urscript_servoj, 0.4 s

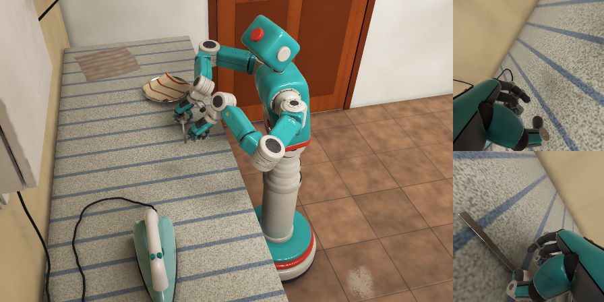R joints 107 37 -96 117 57 -83 87, 391 -62 33, 0 0 -100, 100 -6 0, 15, tips 11 14 72, 11 48 73, 4 29 49, -6 27 43, -14 25 39. L joints 99 56 -64 123 69 -95 61, 370 145 111, 0 0 -100, -100 0 0, 12, tips 11 -16 72, 11 -46 73, 4 -28 49, -6 -26 43, -14 -26 39. Torso joints 214. Camera 531 1180 994, -18 -73 -66, -97 23 1
servoj([1.8589, 0.6371, -1.6739, 2.0397, 0.9917, -1.4464, 1.5189]) # right
rq_move(196) # right
set_thumb([0.011, 0.014, 0.072]) # right
set_index([0.011, 0.048, 0.073]) # right
set_middle([0.004, 0.029, 0.049]) # right
set_ring([-0.006, 0.027, 0.043]) # right
set_little([-0.014, 0.025, 0.039]) # right
servoj([1.7192, 0.9790, -1.1177, 2.1459, 1.2103, -1.6608, 1.0647]) # left
rq_move(208) # left
set_thumb([0.011, -0.016, 0.072]) # left
set_index([0.011, -0.046, 0.073]) # left
set_middle([0.004, -0.028, 0.049]) # left
set_ring([-0.006, -0.026, 0.043]) # left
set_little([-0.014, -0.026, 0.039]) # left
set_torso([0.214])

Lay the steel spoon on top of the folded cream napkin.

servoj([1.7859, 0.6454, -1.7080, 2.0312, 0.9099, -1.3984, 1.5406]) # right
rq_move(198) # right
set_thumb([0.011, -0.015, 0.072]) # left
set_little([-0.013, -0.026, 0.039]) # left
